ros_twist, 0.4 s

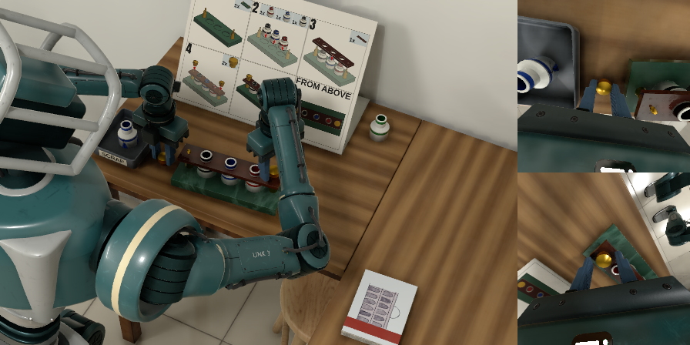R 509 -158 89, 0 0 -100, -95 33 0, 41. L 462 89 25, 0 0 -100, 0 -100 0, 26. Base. Camera -505 -719 1412, 56 33 -76, 53 -85 2

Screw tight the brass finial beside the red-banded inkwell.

right_twist: {linear: {x: 0.000, y: 0.000, z: 0.000}, angular: {x: 0.00, y: 0.00, z: 0.85}}
right_gripper: {position: 0.041}
left_twist: {linear: {x: 0.000, y: 0.000, z: 0.000}, angular: {x: 0.00, y: 0.00, z: 0.00}}
left_gripper: {position: 0.022}
cmd_vel: {linear: {x: 0.000, y: 0.000}, angular: {z: 0.000}}
